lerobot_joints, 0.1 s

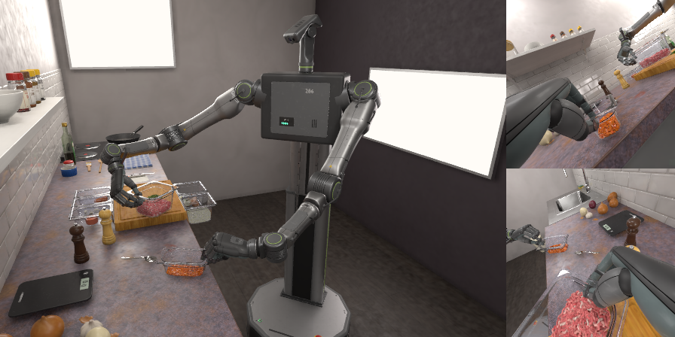R joints 16 55 66 96 -81 -7, 560 -551 144, -30 65 -70, 95 16 -26, 0, tips 18 47 148, 20 62 149, 5 62 148, -16 59 145, -33 60 130. L joints 42 -7 36 88 -56 -99, 718 -144 63, 17 -69 -71, -24 67 -71, 0, tips 19 -45 148, 20 -65 149, 7 -53 74, -12 -51 67, -26 -50 60. Torso joints 942. Camera 1582 399 722, -87 -37 -32, -39 92 0
{"right_j1.pos": 16.3, "right_j2.pos": 55.3, "right_j3.pos": 65.9, "right_j4.pos": 96.3, "right_j5.pos": -81.3, "right_j6.pos": -6.8, "right_grip.pos": 0, "right_thumb_x.pos": 18.0, "right_thumb_y.pos": 46.7, "right_thumb_z.pos": 147.7, "right_index_x.pos": 20.2, "right_index_y.pos": 62.3, "right_index_z.pos": 149.2, "right_middle_x.pos": 5.5, "right_middle_y.pos": 61.6, "right_middle_z.pos": 148.4, "right_ring_x.pos": -15.5, "right_ring_y.pos": 58.9, "right_ring_z.pos": 144.6, "right_little_x.pos": -32.7, "right_little_y.pos": 60.2, "right_little_z.pos": 130.2, "left_j1.pos": 42.0, "left_j2.pos": -7.1, "left_j3.pos": 36.4, "left_j4.pos": 88.4, "left_j5.pos": -56.4, "left_j6.pos": -98.6, "left_grip.pos": 0, "left_thumb_x.pos": 18.9, "left_thumb_y.pos": -44.9, "left_thumb_z.pos": 147.5, "left_index_x.pos": 19.9, "left_index_y.pos": -65.0, "left_index_z.pos": 149.1, "left_middle_x.pos": 7.4, "left_middle_y.pos": -53.4, "left_middle_z.pos": 74.5, "left_ring_x.pos": -11.8, "left_ring_y.pos": -51.1, "left_ring_z.pos": 66.6, "left_little_x.pos": -26.0, "left_little_y.pos": -49.5, "left_little_z.pos": 60.5, "t1.pos": 941.8}

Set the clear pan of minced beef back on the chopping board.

{"right_j1.pos": 16.8, "right_j2.pos": 55.7, "right_j3.pos": 66.1, "right_j4.pos": 96.4, "right_j5.pos": -82.1, "right_j6.pos": -5.7, "right_grip.pos": 0, "right_thumb_x.pos": 21.0, "right_thumb_y.pos": 80.6, "right_thumb_z.pos": 130.7, "right_index_x.pos": 23.4, "right_index_y.pos": 41.5, "right_index_z.pos": 139.7, "right_middle_x.pos": 5.4, "right_middle_y.pos": 53.8, "right_middle_z.pos": 144.2, "right_ring_x.pos": -13.9, "right_ring_y.pos": 54.0, "right_ring_z.pos": 142.4, "right_little_x.pos": -32.9, "right_little_y.pos": 60.8, "right_little_z.pos": 130.2, "left_j1.pos": 42.0, "left_j2.pos": -7.1, "left_j3.pos": 36.4, "left_j4.pos": 88.6, "left_j5.pos": -56.4, "left_j6.pos": -98.7, "left_grip.pos": 0, "left_thumb_x.pos": 20.6, "left_thumb_y.pos": -53.8, "left_thumb_z.pos": 144.7, "left_index_x.pos": 21.5, "left_index_y.pos": -54.1, "left_index_z.pos": 145.1, "left_middle_x.pos": 7.3, "left_middle_y.pos": -52.9, "left_middle_z.pos": 75.1, "left_ring_x.pos": -12.1, "left_ring_y.pos": -50.6, "left_ring_z.pos": 66.8, "left_little_x.pos": -25.2, "left_little_y.pos": -48.7, "left_little_z.pos": 60.9, "t1.pos": 942.0}
